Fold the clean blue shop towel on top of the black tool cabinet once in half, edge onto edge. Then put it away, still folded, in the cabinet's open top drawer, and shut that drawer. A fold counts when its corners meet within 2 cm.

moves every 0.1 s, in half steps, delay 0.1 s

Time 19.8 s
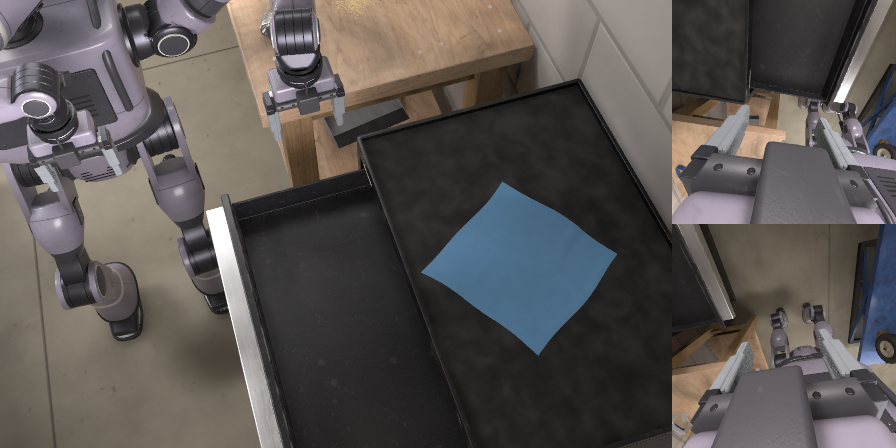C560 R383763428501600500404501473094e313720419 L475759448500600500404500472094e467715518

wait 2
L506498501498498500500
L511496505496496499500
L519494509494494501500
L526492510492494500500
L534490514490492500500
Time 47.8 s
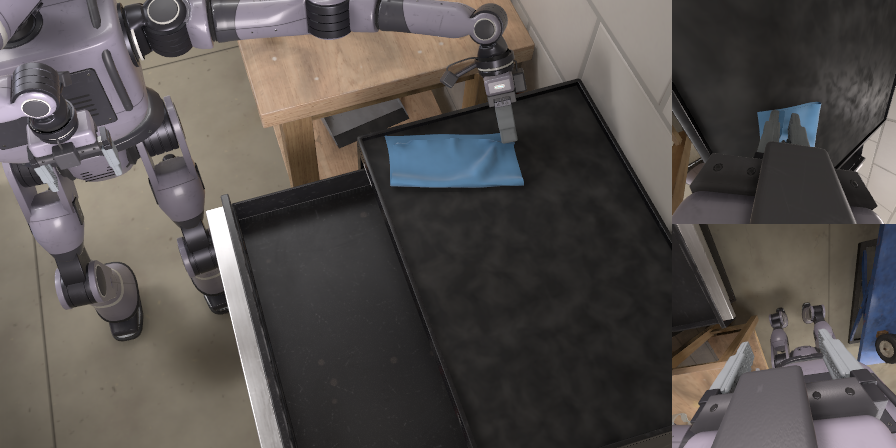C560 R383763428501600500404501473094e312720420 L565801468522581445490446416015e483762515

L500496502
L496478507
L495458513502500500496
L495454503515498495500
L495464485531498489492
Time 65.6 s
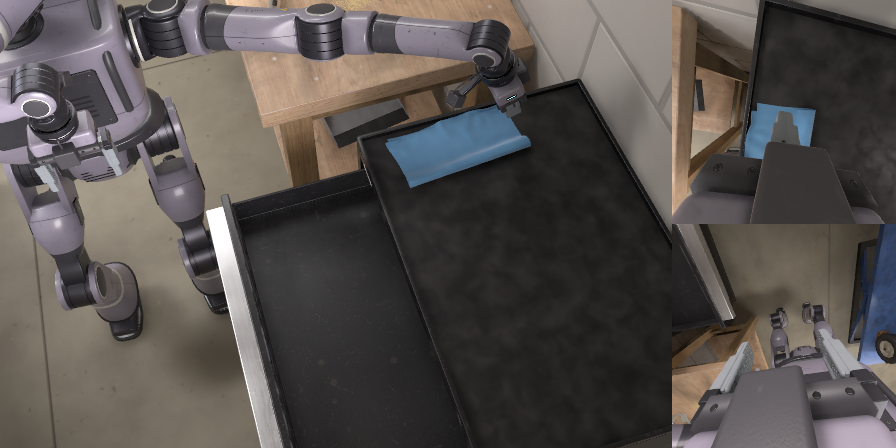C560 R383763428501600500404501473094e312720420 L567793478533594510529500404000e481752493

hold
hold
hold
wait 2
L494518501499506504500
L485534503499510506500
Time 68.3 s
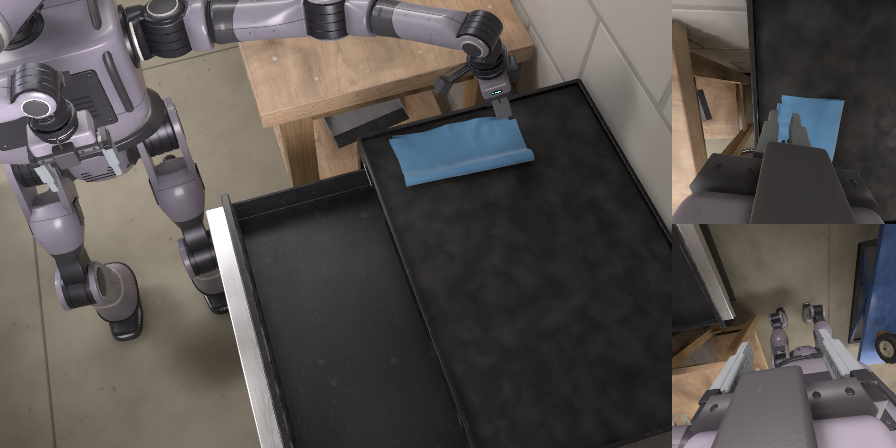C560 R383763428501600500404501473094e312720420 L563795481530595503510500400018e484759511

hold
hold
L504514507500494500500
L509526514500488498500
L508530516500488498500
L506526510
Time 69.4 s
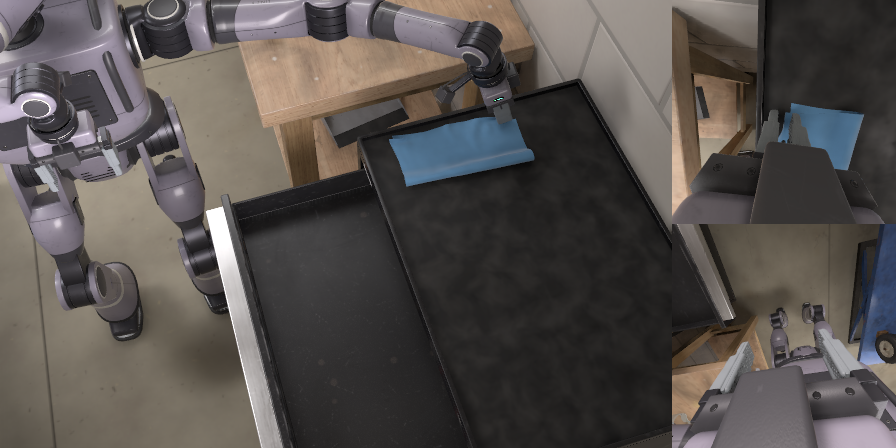C560 R383763428501600500404501473094e312720420 L564803484530595505516500401018e484761513

L500500500500498500482
hold
hold
hold
hold
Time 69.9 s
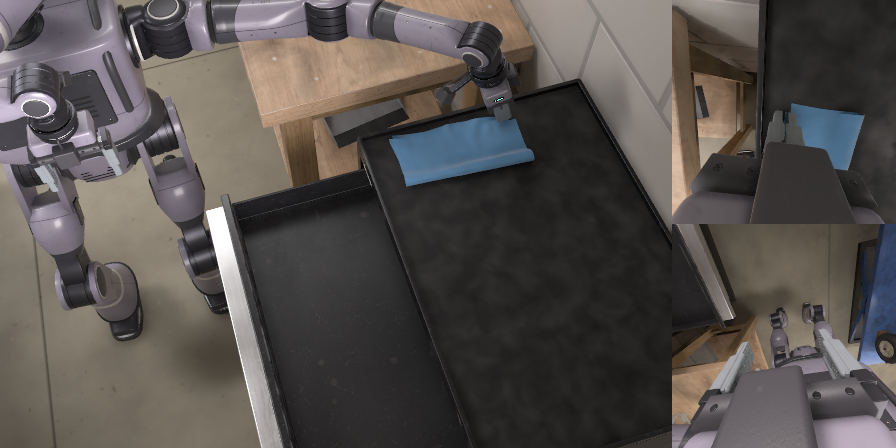C560 R383763428501600500404501473094e312720420 L564803484530595506517500402001e484761513

hold
L500496498500502498500
L506482493499504496500
L512466486500504492500
L517460481503506488500
L519468482503508488500
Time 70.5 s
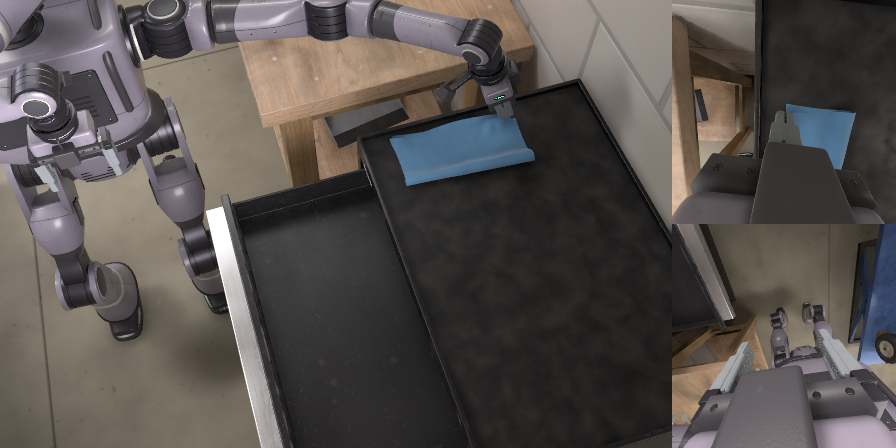C560 R383763428501600500404501473094e312720420 L566799482534594505515500401001e484760511

L516494494
L511522505501502496500
L506534510500500498500
L502532509
L499518506
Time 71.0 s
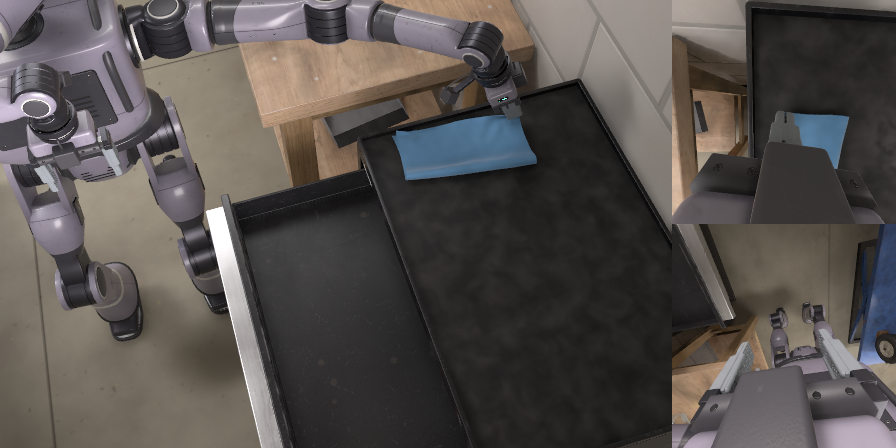C560 R383763428501600500404501473094e312720420 L569800481539592505512500401001e484761511

hold
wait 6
L500500500500500500513
hold
hold
hold
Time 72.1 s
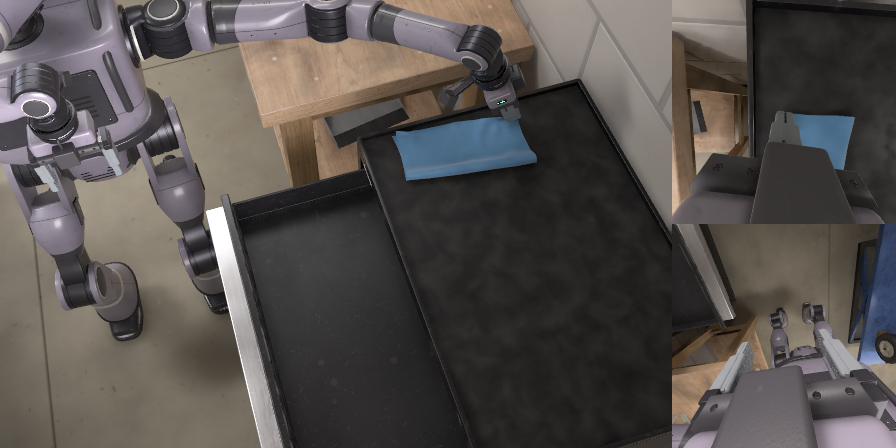C560 R383763428501600500404501473094e312720420 L569802482539592505512500401001e484762512

hold
hold
L496486499
L492462500
L479450495500508500500
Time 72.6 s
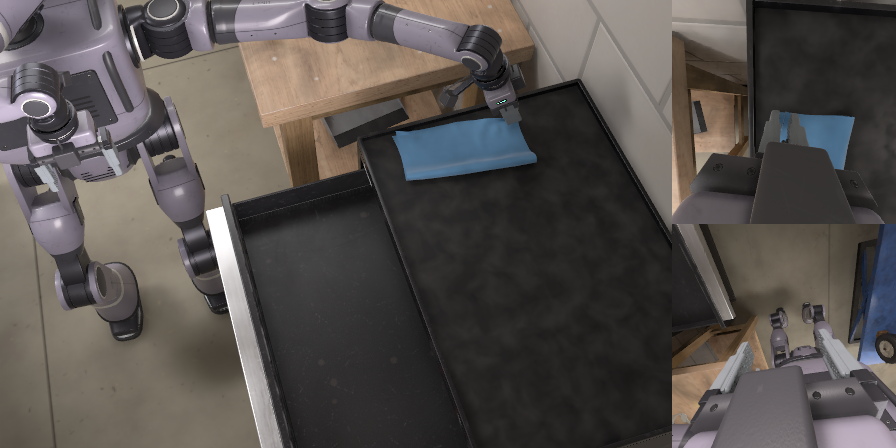C560 R383763428501600500404501473094e312720420 L568801482539592505512500401014e484761513

L460456486501524502500
L445470481505538503503
L436486476507548504500
L432496475507552506505
L432498475505554505500
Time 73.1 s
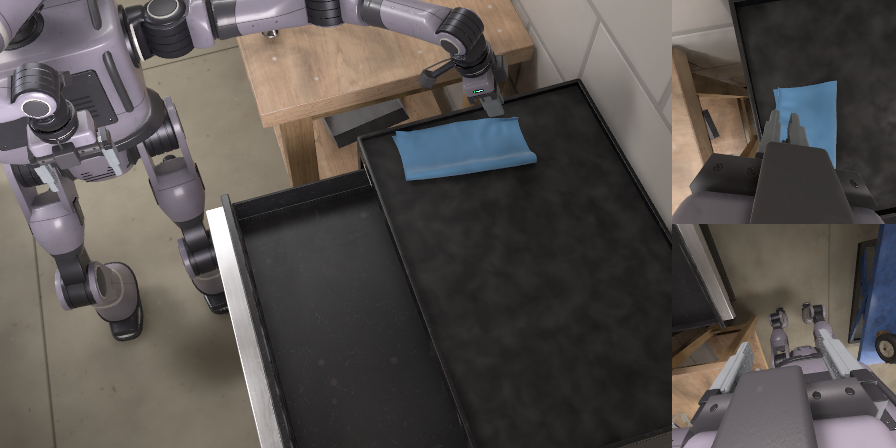C560 R383763428501600500404501473094e313720420 L558792478538593498488503401016e483761523

L432498475505556505500
L432498475507554506500
L434500476507554506503e495506521
Re500504500 L432500475507556506500e494508517
L434498476506554508500e497506514
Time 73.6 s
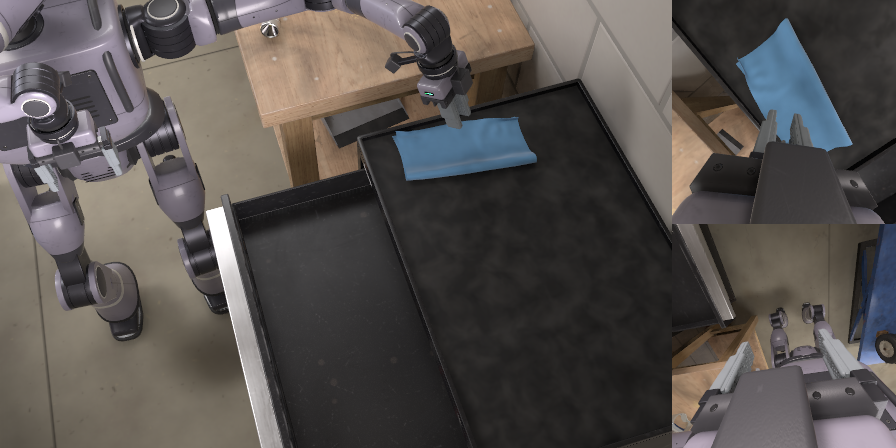C560 R383763428501600500404501473094e313720420 L540791472530594487443507418022e480762533

L434496476504554507500e497500512
L431498477507554506504e497500512
L431498477507554506500e498502508
L429498477507554506500e500502502
L429498477505554505500e500500498
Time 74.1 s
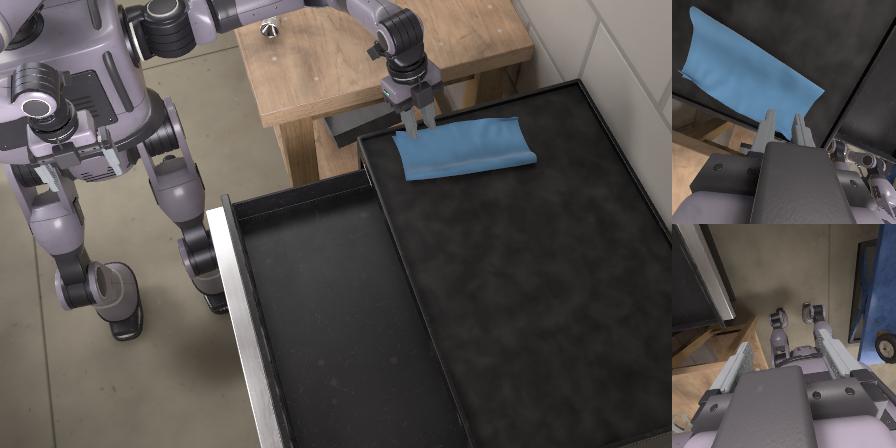C560 R383763428501600500404501473094e313720420 L521790465516597480408507461026e479763536

L441498482505544505500e500500498
L464498489503526503500e500500498
L485500494e500500498
L497500497500502500500e500500500
Le500500500
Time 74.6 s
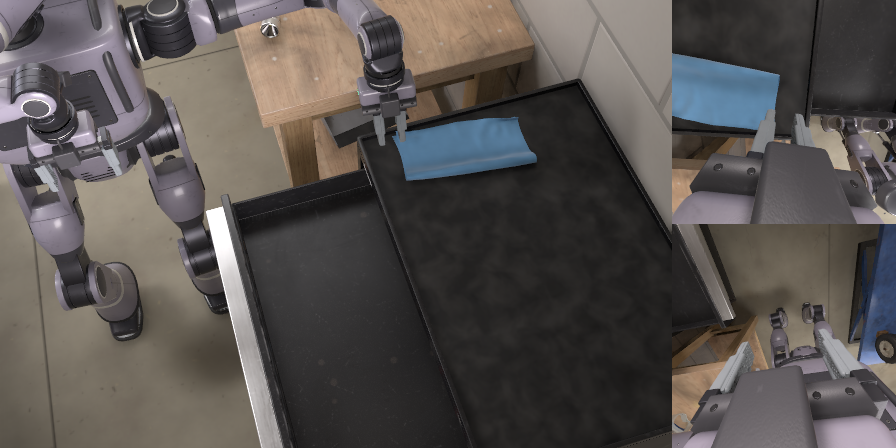C560 R383763428501600500404501473094e313720420 L510790462508598480401506486026e479763535

hold
hold
L517526498
L532552495
L534560496
L526552496
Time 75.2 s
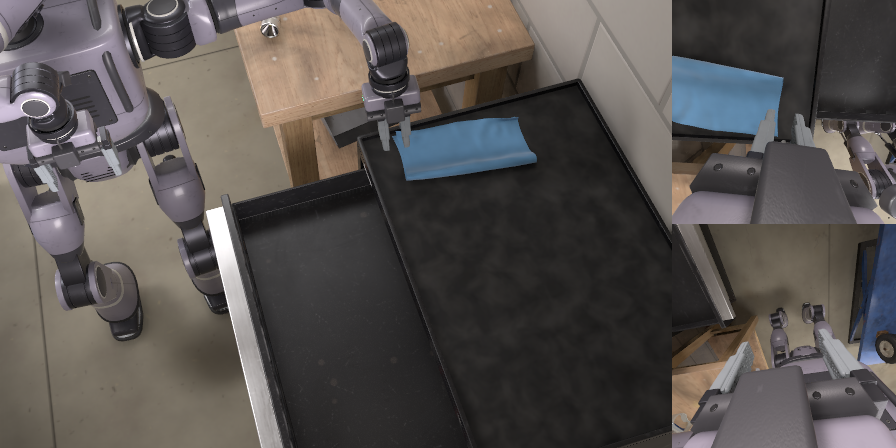C560 R383763428501600500404501473094e313720420 L513795462508598480401506486026e479763535

L513540497
L504530499
L502516500
hold
hold
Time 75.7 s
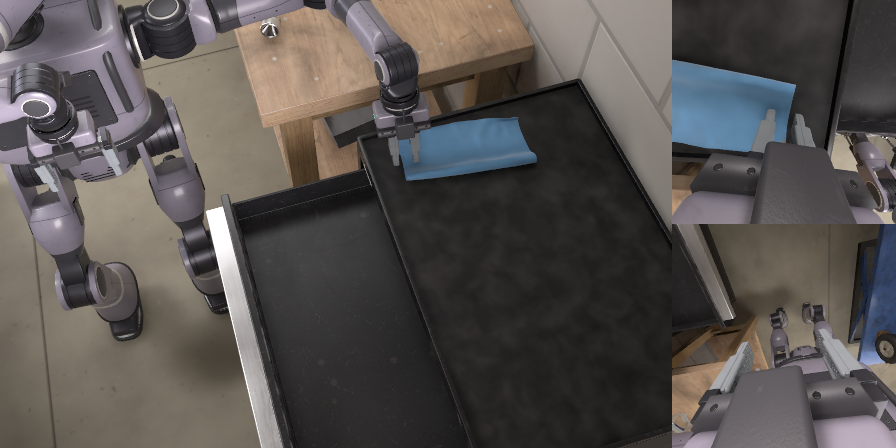C560 R383763428501600500404501473094e313720420 L517805461508598480401506487026e479763535

hold
L500506500
L500508500
hold
L500508500500500500503
L500508500500500500503
hold
L500508500502500500503
L500508500502500500503
hold
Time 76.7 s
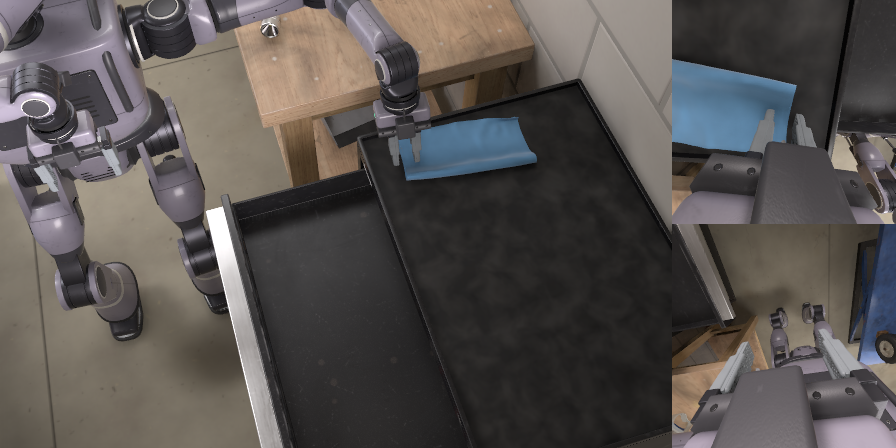C560 R383763428501600500404501473094e313720420 L517805461508598480401505486028e479763535

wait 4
L498506500500500500492
L500506500500500500484
L502504500
L504504501502500500479
L508504502
L510504500500500500497
L512504501
L510504500
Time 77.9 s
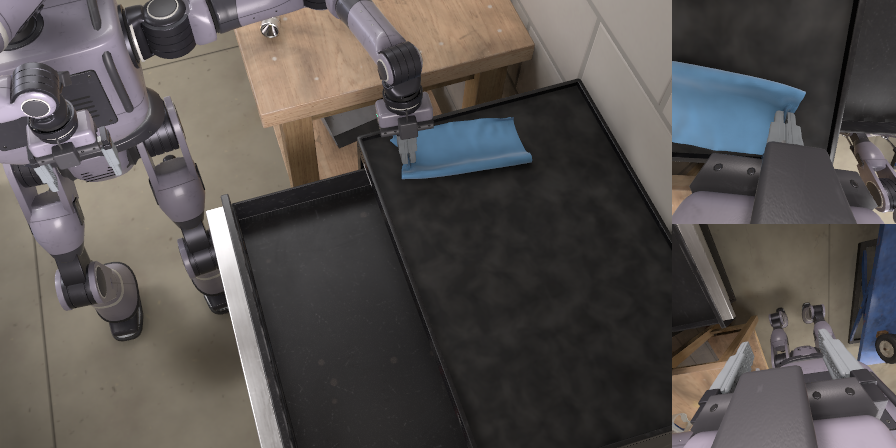C560 R383763428501600500404501473094e313720420 L518805461508598480401505487003e480762535

L508504502
hold
L502504500500500500496
hold
hold
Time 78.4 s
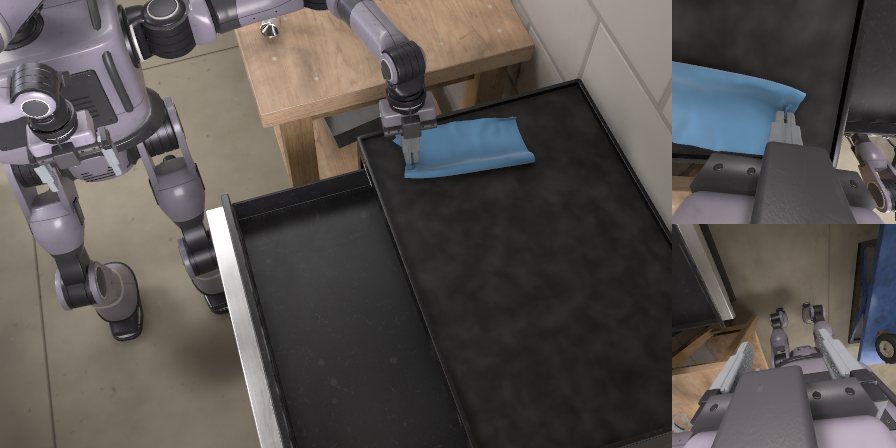C560 R383763428501600500404501473094e313720420 L520805461508598480401505487002e480762534

hold
L498492500
L494480501
L490470498
L490470498
L494480499
hold
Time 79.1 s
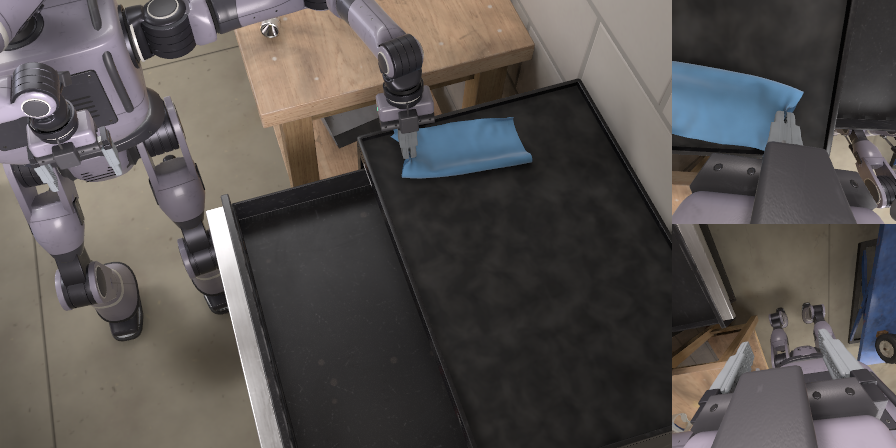C560 R383763428501600500404501473094e313720420 L518800461508598480401505487002e480762534

hold
hold
L479488476499488504500
L458476451498478508500
L447470438498476508500
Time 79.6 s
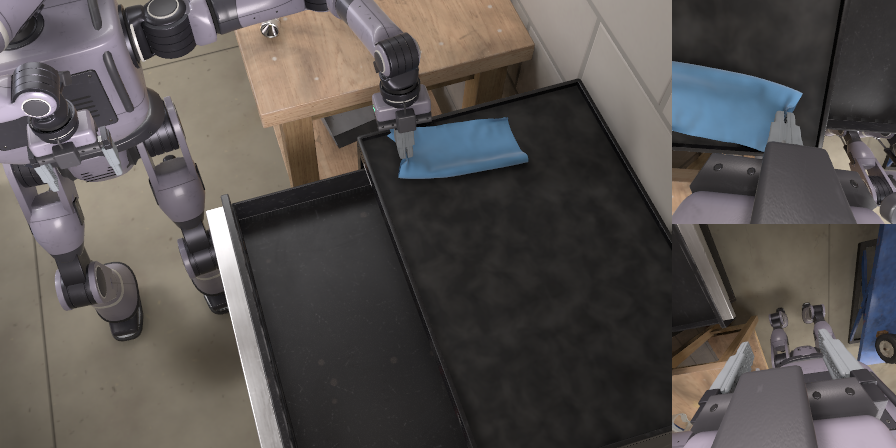C560 R383763428501600500404501473094e313720420 L514796456507598480402503479002e481762531

L449472438498478508500
L451474439499482506500
L451478437499490504500
L451480437500496502500
L449482436e503486445
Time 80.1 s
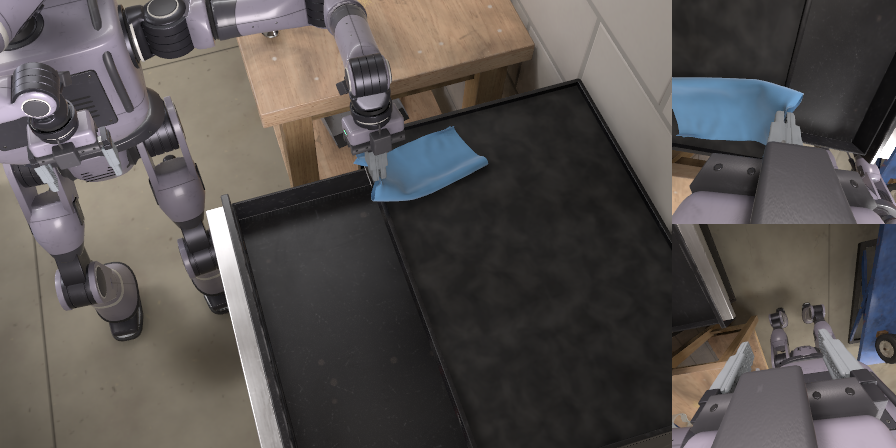C560 R383763428501600500404501473094e313720420 L502790442506598480406499467002e483761521

L447488440e502484449
L442492443
L436500450
L432508457
L431518463
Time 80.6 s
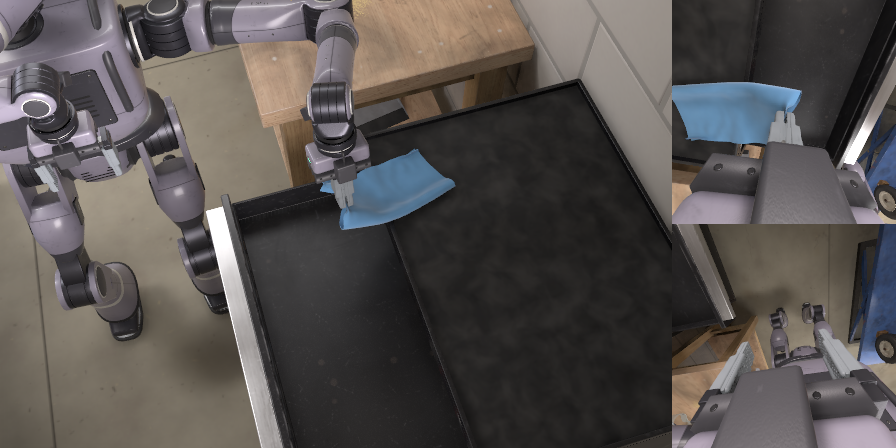C560 R383763428501600500404501473094e313720420 L487788427506598480406499466002e483758507

L428524466
L428532473
L433540480
L440552484501500502500e496502481
L450562486e498506483
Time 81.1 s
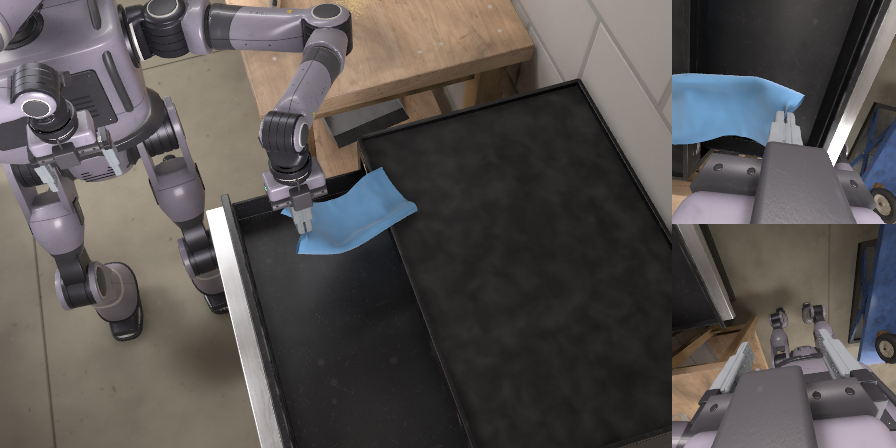C560 R383763428501600500404501473094e313720420 L469796420506598480406499466002e483759500

L460568488
L465574492502500500500
L473578493507500498500
L479578493511500497500
L485580494516498494500
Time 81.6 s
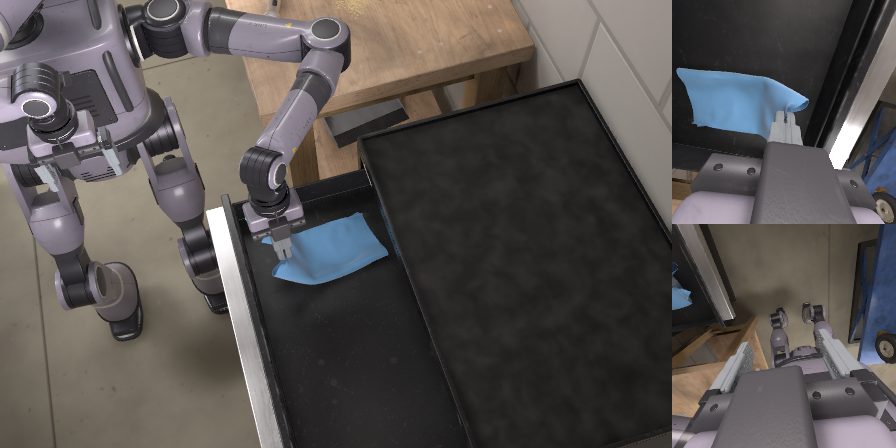C560 R383763428501600500404501473094e313720420 L459815417507598483406501466002e482763494

L488576497516498494500
L492552500512500495500
L496526499507500498500
hold
L500502500
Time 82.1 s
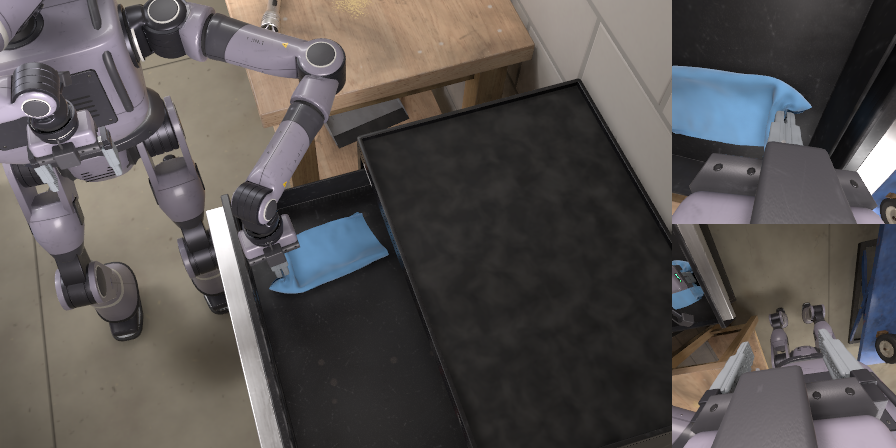C560 R383763428501600500404501473094e313720420 L457829416511599494406508466002e479768486

hold
hold
L497480497497496503500
L496460493495494505500
L497450489494492507500e502476500
L495454486495490505500e499480496
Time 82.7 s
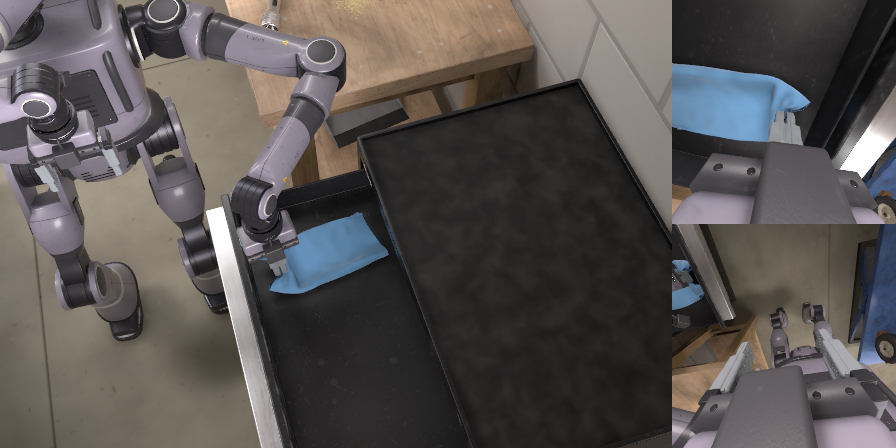C560 R383763428501600500404501473094e313720420 L456823415508599491407504463002e480765486

L497468479497486505500
L501488471497484505500
L506510466497484503500
L506524468498486501500
L507532471498488500500
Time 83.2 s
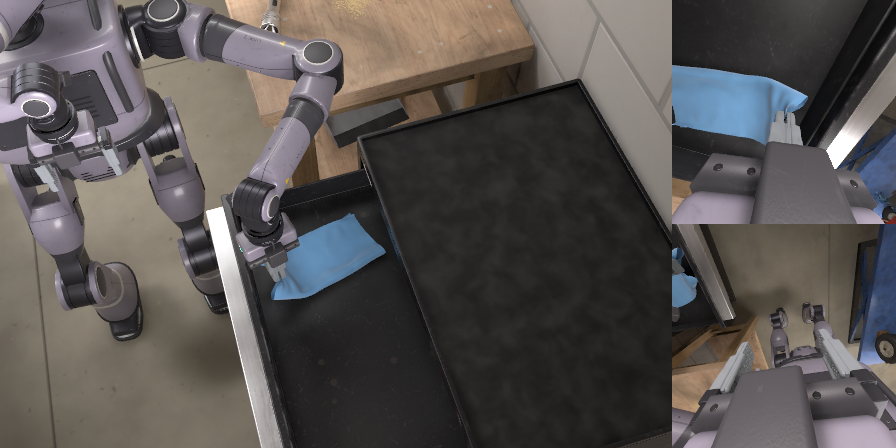C560 R383763428501600500404501473094e313720420 L457820409506599490412500452002e479765483

L508532475500488500500
L509530478500488500500
L509528480500490500500
L505520487
L502508492
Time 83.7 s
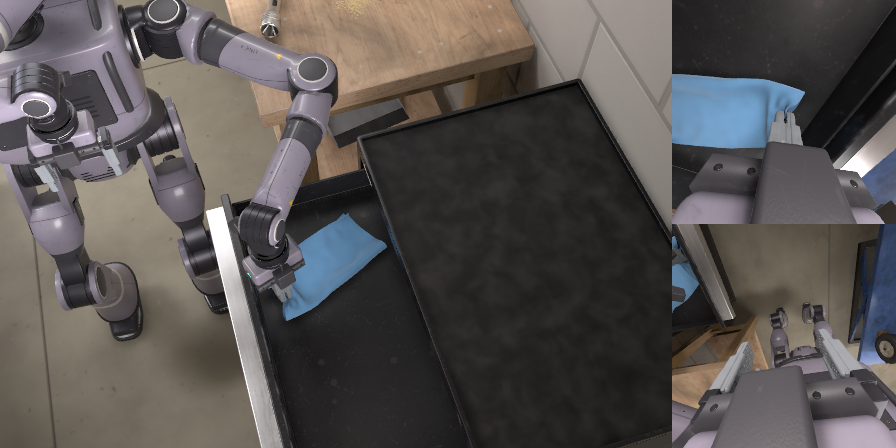C560 R383763428501600500404501473094e313720420 L459828403507599490418500443002e476768477

hold
hold
hold
L500500500500498500515
hold
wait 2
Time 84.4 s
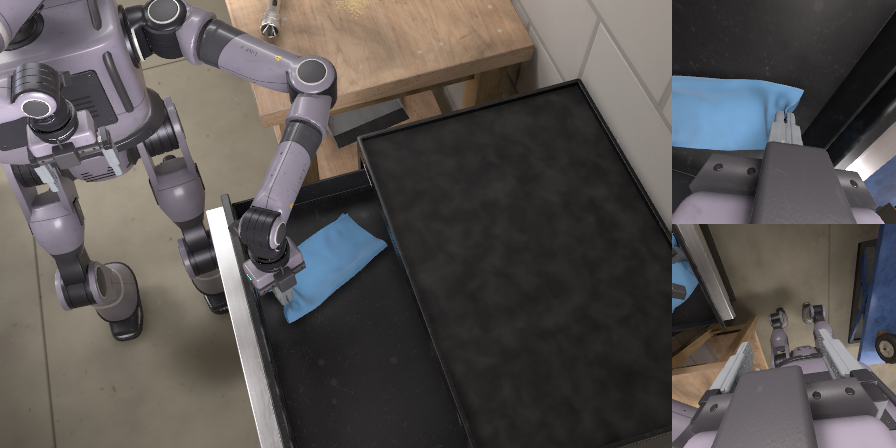C560 R383763428501600500404501473094e313720420 L459828402507599490418500443011e475768477

L500490500
L500466500
L501442502500502500500
L501432502500504500500
L501426502502506500500e502468500
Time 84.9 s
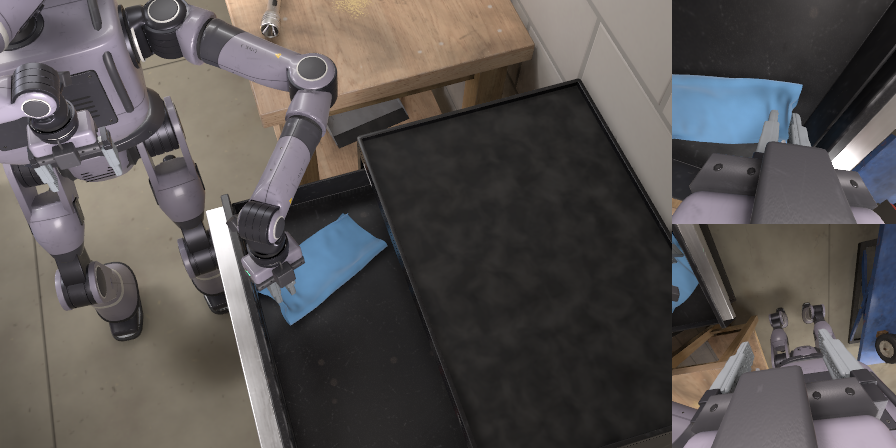C560 R383763428501600500404501473094e313720420 L459820402507599490418500443017e476765477

L501420504504510501500e497462495
L491422502506514499495
L466438496511516497500
L443458488513516491491
L428480485513516487500
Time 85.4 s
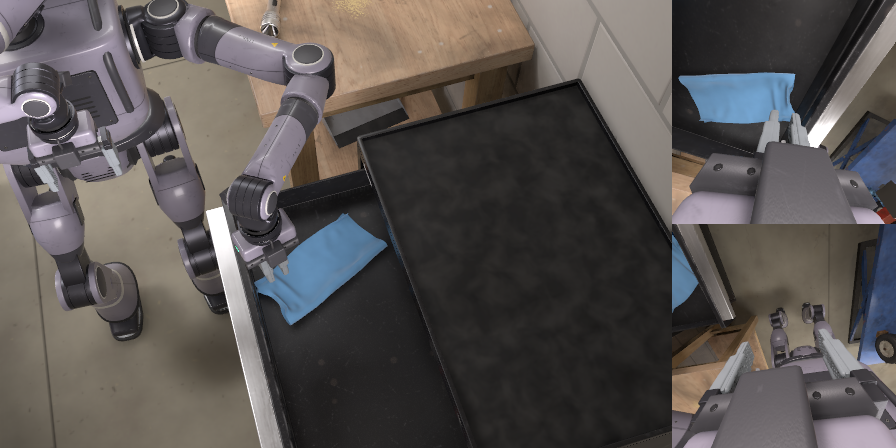C560 R383763428501600500404501473094e313721420 L456803403507600494413503452012e474758474

L421494485514516485493
L420498483516516485500
L432498484513512489500
L457498490506508493500
L482498498503504497500
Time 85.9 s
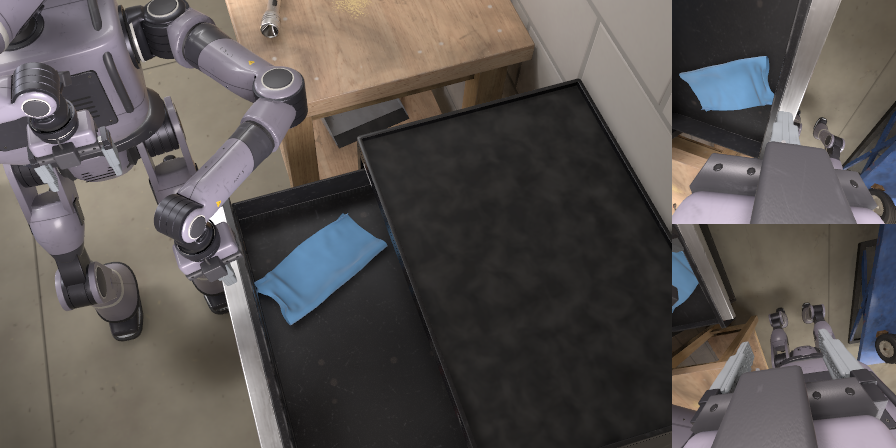C560 R383763428501600500404501473094e313721420 L437800398519598505408519465000e462755458

hold
hold
hold
hold
L500502500
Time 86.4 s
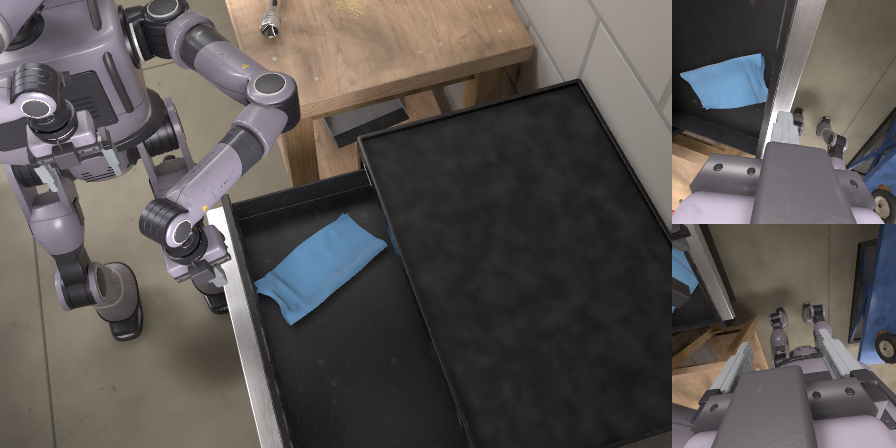C560 R383763428501600500404501473094e313721420 L435799398520598506408521467000e460755457

hold
L500502500
hold
hold
hold
L528500511e518494519
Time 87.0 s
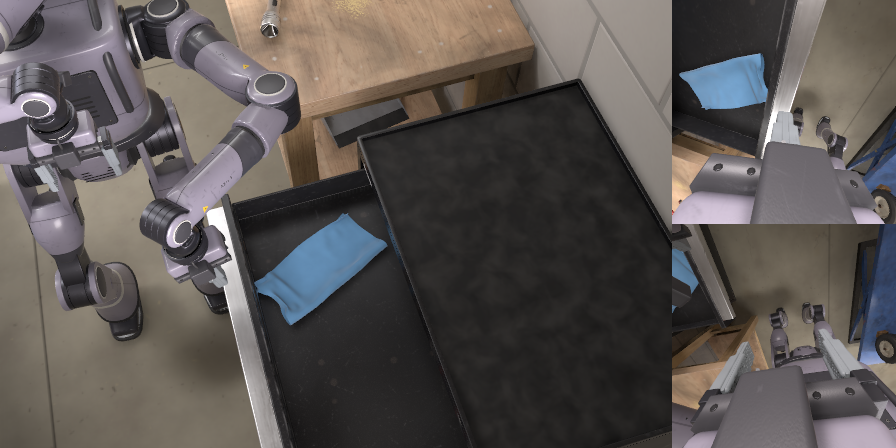C560 R383763428501600500404501473094e313721420 L435800398520598506408521467000e460755457

L556500524
L571502531
L567506530497500503500
L559514529493498511500
L551526529489498518500
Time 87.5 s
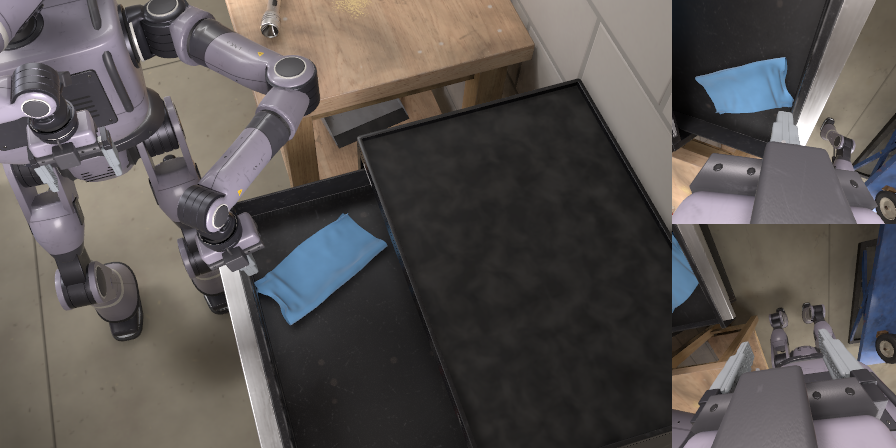C560 R383763428501600500404501473094e312720420 L450801405517599504407517466000e471756469

L541538528488498524500
L531544526485498529500
L523544524484496531500
L522542522485496529500
L515528514489498520500
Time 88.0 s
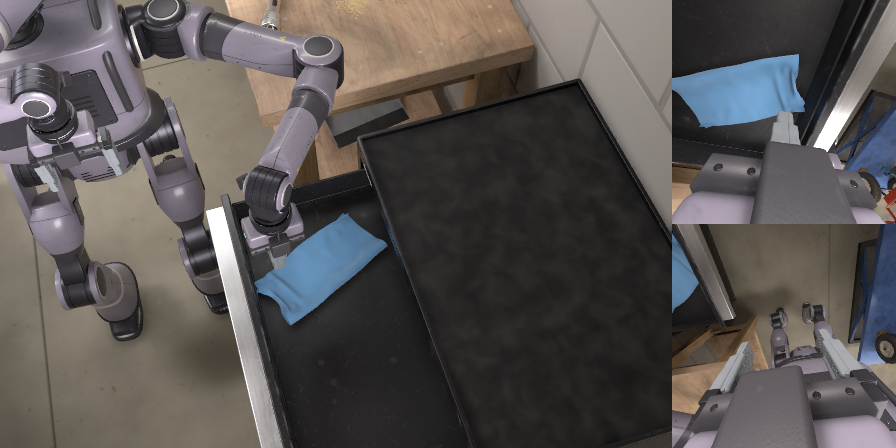C560 R383763428501600500404501473094e312720420 L458811411494600492407492464000e479762484

L508514508493500511500
hold
hold
hold
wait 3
L500498498
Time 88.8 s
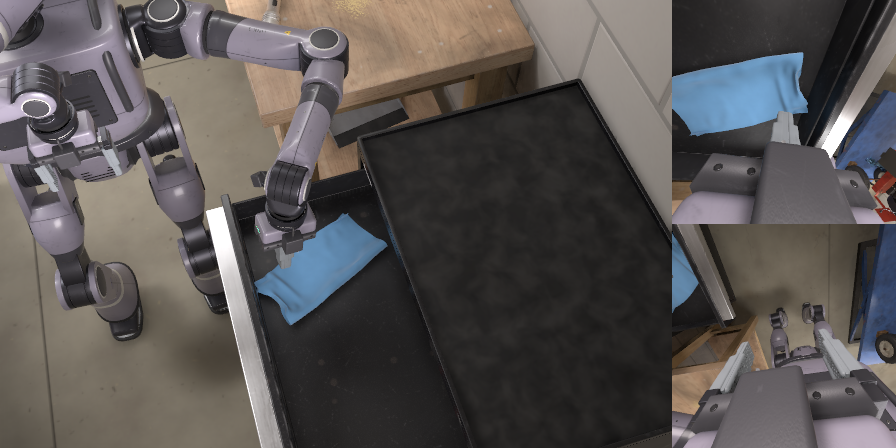C560 R383763428501600500404501473094e313720420 L460814413487598488408484464000e481765490

hold
hold
hold
L521516517501498494500
L543532533501494488500
L554540540501492486500
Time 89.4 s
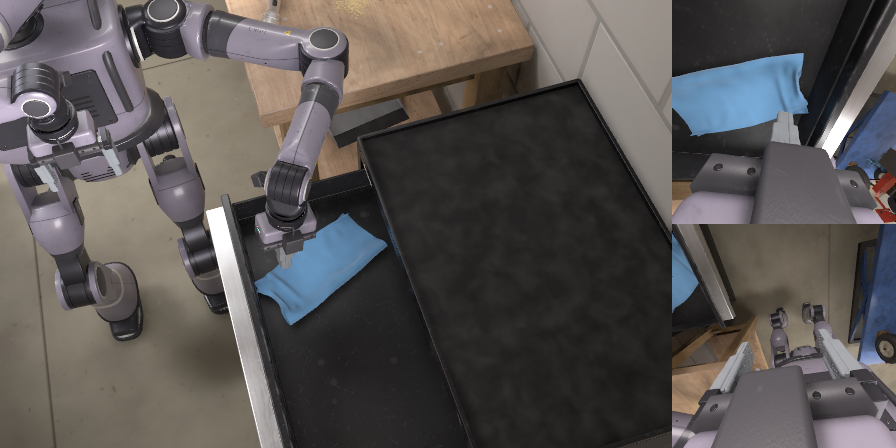C560 R383763428501600500404501473094e313720420 L461814414489599488408485464000e481765491

L554540540501494486500
L552540539501494486500
L551538537501494488500
L541538528500496490500e504498528
L526538519500496492500
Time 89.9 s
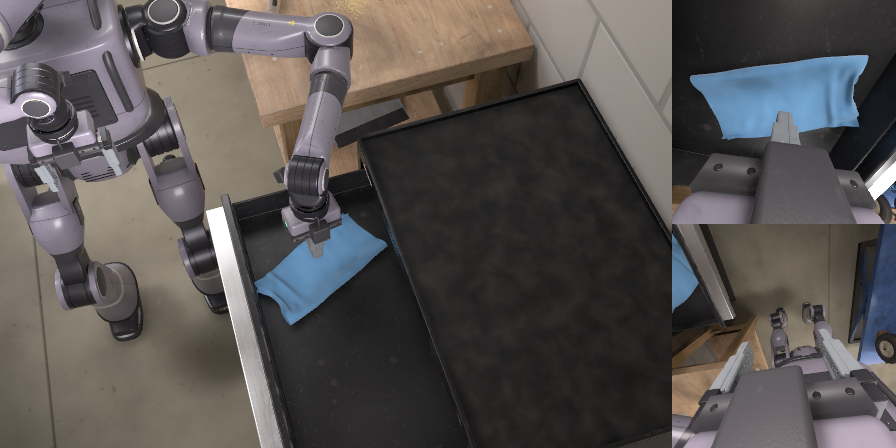C560 R383763428501600500404501473094e313720420 L476826425503599489410498458000e483767503

L512530509
L505526505
L511514507
L518506511
L523504514
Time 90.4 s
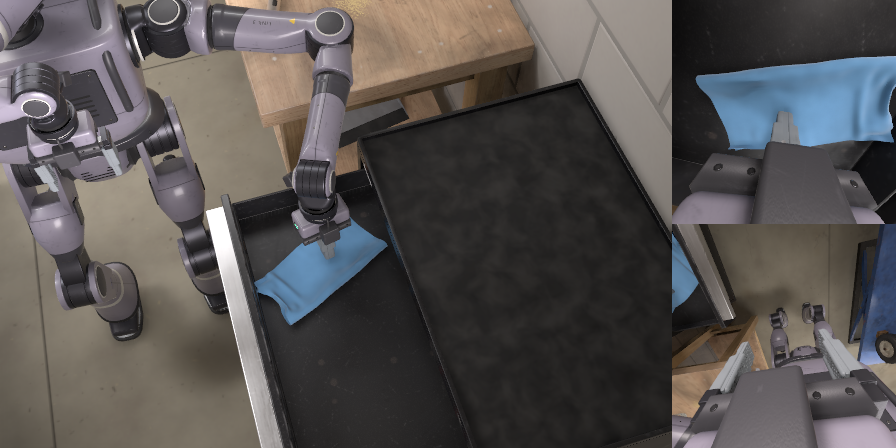C560 R383763428501600500404501473094e313720420 L479832427505599489410500456000e483767504

L523504514
L521504513
L521500513
L512482509
L502460500
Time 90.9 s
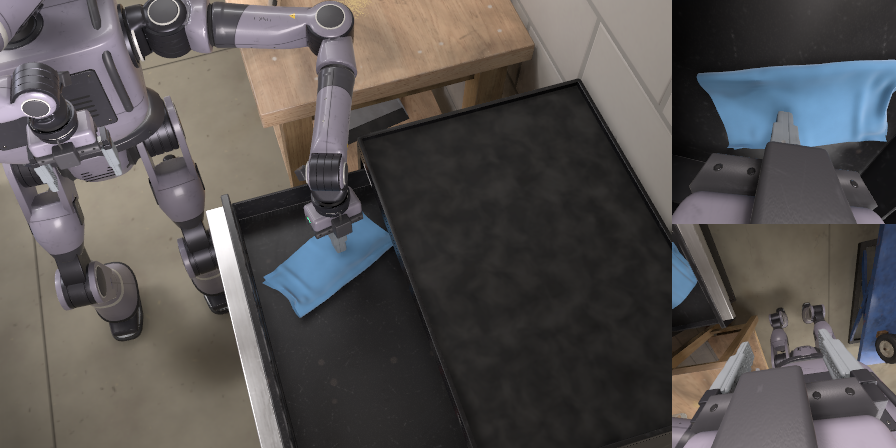C560 R383763428501600500404501473094e312720420 L485832430505599489410500456000e483767508

L481452485
L463460473500498500500
L448476461502496500500
L441486453500494500500
L436490450500494500500e492496438
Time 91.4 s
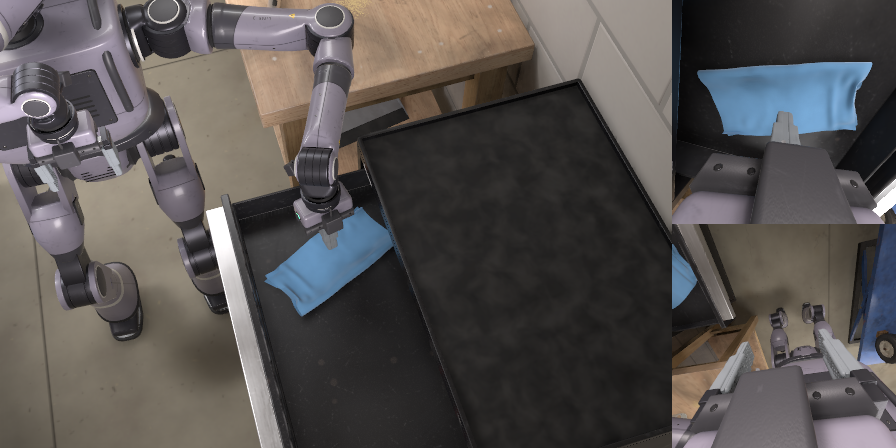C560 R383763428501600500404501473094e313720420 L477822424506599489411500455000e483766501

L436492452
L436492452500496500500
L439492454500496500500
L458494467500496500500
L479496483
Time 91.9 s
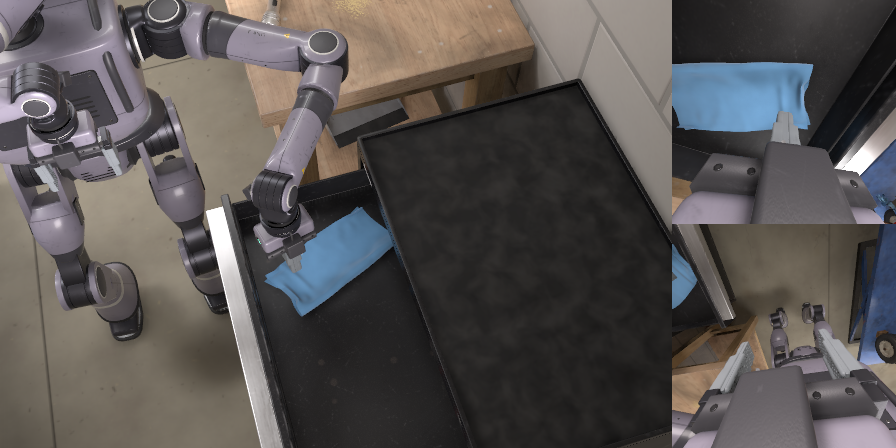C560 R383763428501600500404501473094e313720420 L462820413506599489413500451000e480765488

hold
L498500500
hold
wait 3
L502502500
hold
